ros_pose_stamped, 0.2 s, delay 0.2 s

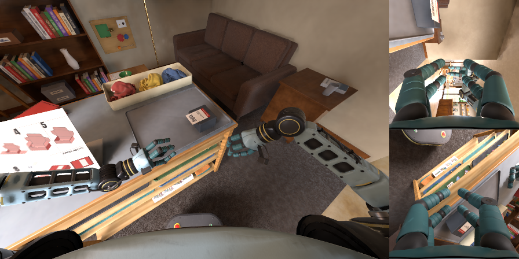R 368 -168 957, 10 50 -86, -1 87 50, 12, tips 18 -14 131, 19 14 131, -19 14 131, -19 -14 131. L 381 80 973, 47 -88 0, 0 0 100, 32, tips 19 24 131, 19 -24 131, -19 -24 131, -19 24 131. Base. Head -3 53. Camera 127 -4 1418, 60 -3 -80, -5 -100 0
right_pose: {position: {x: 0.3683, y: -0.1682, z: 0.9568}, orientation: {x: 0.010, y: 0.965, z: 0.259, w: 0.048}}
right_gripper: {position: 0.0120}
right_thumb: {thumb_x: 0.0183, thumb_y: -0.0142, thumb_z: 0.1306}
right_index: {index_x: 0.0186, index_y: 0.0141, index_z: 0.1313}
right_middle: {middle_x: -0.0186, middle_y: 0.0138, middle_z: 0.1310}
right_ring: {ring_x: -0.0186, ring_y: -0.0143, ring_z: 0.1310}
left_pose: {position: {x: 0.3805, y: 0.0800, z: 0.9735}, orientation: {x: 0.687, y: 0.172, z: 0.174, w: 0.684}}
left_gripper: {position: 0.0321}
left_thumb: {thumb_x: 0.0185, thumb_y: 0.0243, thumb_z: 0.1313}
left_index: {index_x: 0.0186, index_y: -0.0240, index_z: 0.1312}
left_middle: {middle_x: -0.0186, middle_y: -0.0242, middle_z: 0.1311}
left_ring: {ring_x: -0.0186, ring_y: 0.0241, ring_z: 0.1312}
base: {forward: 0.0000, left: 0.0000, turn_left: 0.000}
head: {pan: -0.051, tilt: 0.919}

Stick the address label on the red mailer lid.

right_pose: {position: {x: 0.3683, y: -0.1681, z: 0.9567}, orientation: {x: 0.010, y: 0.965, z: 0.258, w: 0.048}}
right_gripper: {position: 0.0115}
right_index: {index_x: 0.0186, index_y: 0.0140, index_z: 0.1313}
right_middle: {middle_x: -0.0186, middle_y: 0.0139, middle_z: 0.1310}
right_ring: {ring_x: -0.0186, ring_y: -0.0141, ring_z: 0.1310}
left_pose: {position: {x: 0.4344, y: 0.0740, z: 0.9612}, orientation: {x: 0.691, y: 0.174, z: 0.172, w: 0.681}}
left_gripper: {position: 0.0317}
left_thumb: {thumb_x: 0.0187, thumb_y: 0.0239, thumb_z: 0.1317}
left_index: {index_x: 0.0186, index_y: -0.0243, index_z: 0.1318}
left_middle: {middle_x: -0.0186, middle_y: -0.0240, middle_z: 0.1315}
left_ring: {ring_x: -0.0186, ring_y: 0.0245, ring_z: 0.1306}
base: {forward: 0.0000, left: -0.0001, turn_left: 0.000}
